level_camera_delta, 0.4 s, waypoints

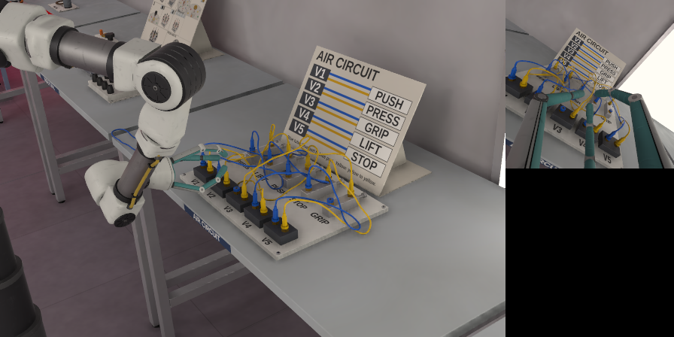R -130 745 1416, 79 19 58, 60 -6 -80, 24, tips 0 -18 199, 16 9 199, -16 9 199. Base. Camera 902, -3 48 88, 100 7 0

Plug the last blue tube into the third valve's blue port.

R469492543477453521500t500500500i500500501m500500500 B500500500
